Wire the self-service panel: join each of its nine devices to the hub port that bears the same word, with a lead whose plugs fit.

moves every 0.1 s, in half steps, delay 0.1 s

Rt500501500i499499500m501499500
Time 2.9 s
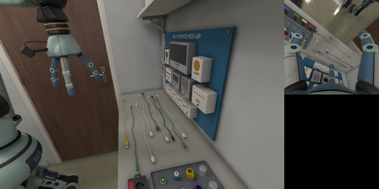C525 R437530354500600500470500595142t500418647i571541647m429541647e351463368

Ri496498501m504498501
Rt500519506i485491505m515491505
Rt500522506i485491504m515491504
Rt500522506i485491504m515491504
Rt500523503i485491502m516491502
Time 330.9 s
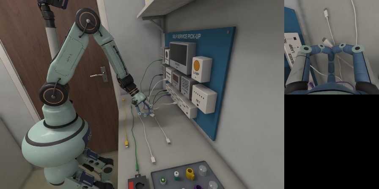C525 R499608416552579467443561555002t500491631i510505632m493503633e436479421

R500500508 B500496500
R498500508 B500495500
R498500512 B500494500
R498500516 B500492500
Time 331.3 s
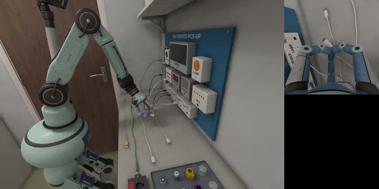C525 R499608417552579467443561555002t500492631i510504632m493503633e436480420

R498500518 B500491500
R496500520 B500489500
R496500522 B500488500
R496500524 B500488500
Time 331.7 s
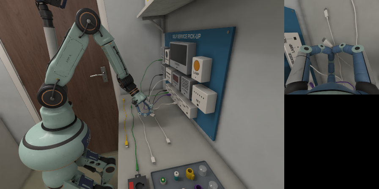C525 R499608416552579467443561555002t500492631i510504632m493503633e436480418

R496500526 B500487500
R496500530 B500486500
R496500528 B500485500
R494500530 B500484500
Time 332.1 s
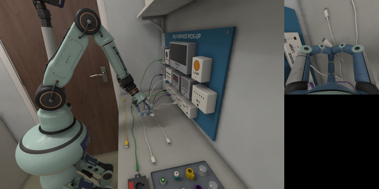C525 R499608417552579467443561555002t500492631i510504632m493503633e437481415

R494500530 B500484500
R494500534 B500484499
R496500532 B500484499
R496500534 B500483500
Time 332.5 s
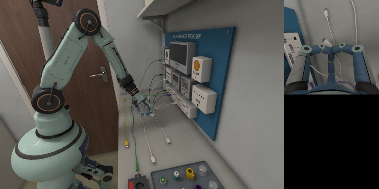C525 R499608416552579467443561555002t500492631i510504632m493503633e437481411

R494500532 B500483500
R494500532 B500484500
R496500530 B500485500
R496500530 B500485500
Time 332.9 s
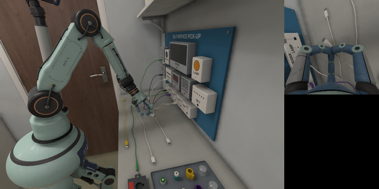C525 R499608416552579467443561555002t500492631i510504632m493503633e438482408

R496500530 B500485500
R496500526 B500486500
R496500524 B500487500
R496500526 B500488500
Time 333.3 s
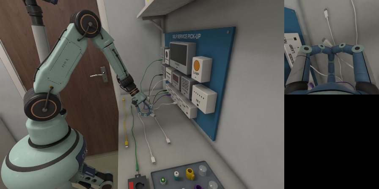C525 R499608416552579467443561555002t500492631i510504632m493503633e438484405

R496500522 B500489500
R496500520 B500490500
R498500516 B500492500
R498500514 B500493500
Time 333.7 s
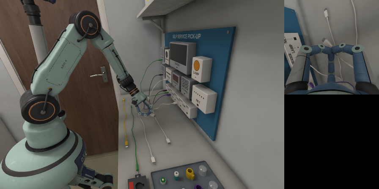C525 R499608416552579467443561555002t500492631i510504632m493503633e439484403

R498500512 B500494500
R498500508 B500496500
B500497500
R500500504
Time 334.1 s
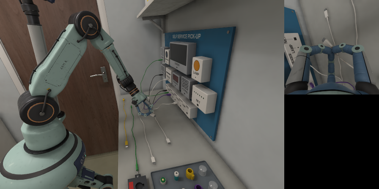C525 R499608416552579467443561555002t500492631i510504632m493503633e439485401

hold
hold
R502494510500492502500
R506488522500484504500
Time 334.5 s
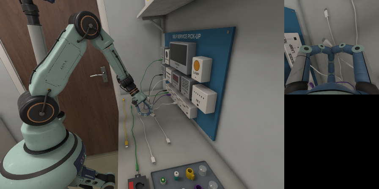C525 R500608417552579468441561554002t500492631i510504632m493503633e438484401

R510482534502474504500
R512476542502468504500
R512476544502464504500
R515478546500464504500
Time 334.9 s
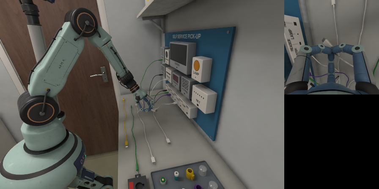C525 R502603426556581481429558539002t500492631i510504632m493503632e436481399

R515478546500464504500
R515482546500464504500
R517486548500462502500
R519492550498464500500
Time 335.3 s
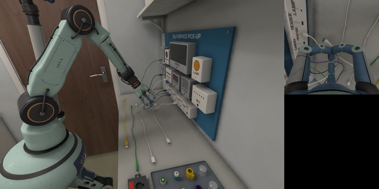C525 R505600437557582496419556517002t500492631i510504632m493503632e435480398

R525500552498464500500
R533506554500464500500
R543510552498464498500
R553514549496464496500
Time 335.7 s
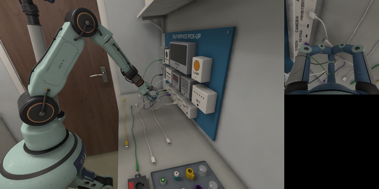C525 R512600449556582510418557493002t500492631i510504632m493503632e439484400

R566516543494468494500
R576518537494476492500
R566520527
R550518517502500500500
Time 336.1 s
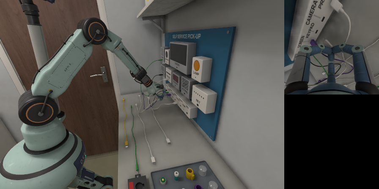C525 R526605458557581516423559477002t500492631i510504632m493503632e446493404

R526510510
R508504502502502500500
hold
hold
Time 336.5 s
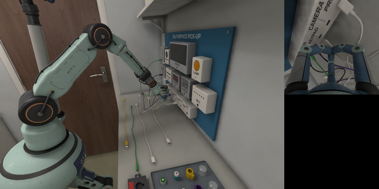C525 R530606459556581517422559479002t500492631i510504632m493503632e448496405

R504500502498502498500
R506500502498504496500
R506500504498504494500
R508500502496504494500
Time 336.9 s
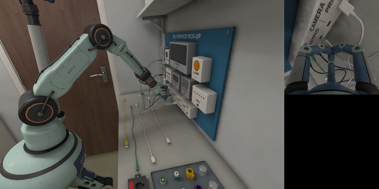C525 R531606459559579514423561480002t500492631i510504632m493503632e448496406

R508500502496504496500
R506498504496504496500
hold
R502500500
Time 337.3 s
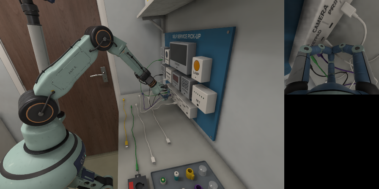C525 R532606460561578511424562480002t500492631i510504632m493503632e449498408

hold
hold
R500502500
R500504500
R502502500
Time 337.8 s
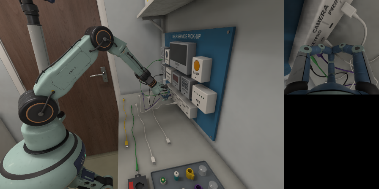C525 R532606460561578511424562480002t500492631i510504632m493503632e449498408

R504500500
R504500500
R504500500
R506500500
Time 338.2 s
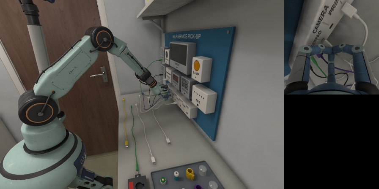C525 R533606460561578511424562480002t500492631i510504632m492503632e449498408

Rm506498497
hold
hold
R504500502500500498500t500503498i492496495m508496494
R504500502500500496500t500506496i489495492m511494491
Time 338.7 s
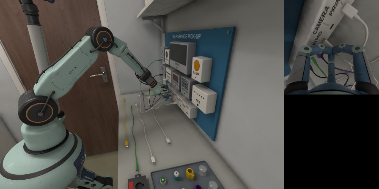C525 R533606460562578511424562480002t500492631i510505632m493503633e449499408

R506502500500500496500
R506502500502500496500t500505497m512494491
R508500500502500496500i489494492
R508500500500500494500
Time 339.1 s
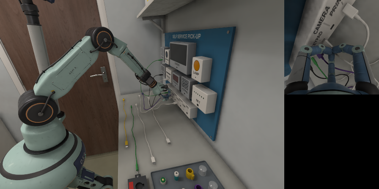C525 R534606460564576511426565480001t500493630i510505632m493504633e449499408

R508500500500500494500t500505497
R508500502
R508500502500500498500
hold
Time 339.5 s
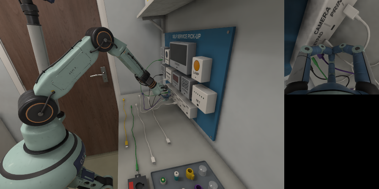C525 R534606460566574511428567480001t500494630i510505632m493504633e449499409

hold
R510498502t500506496i487492490m514492489
Rt500509493i483490486m518490485
R512498502i482490485m518489484
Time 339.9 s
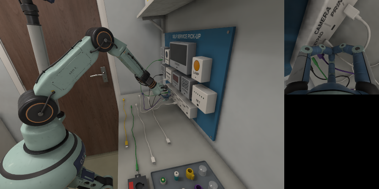C525 R534606460566574511428567480001t500494630i509506632m493505633e449499409

R514498502t500509493
R514500502
R514500502
R514500502
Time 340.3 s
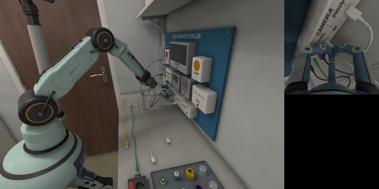C525 R535606460566574511428567480001t500494630i509506632m493505633e450500409

R514500502t500509493i482489485
R514500502
R514500502
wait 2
R516502502t500508494i483490486m517489485
Rt500507495i484490487m516489487
R512500502i485490488
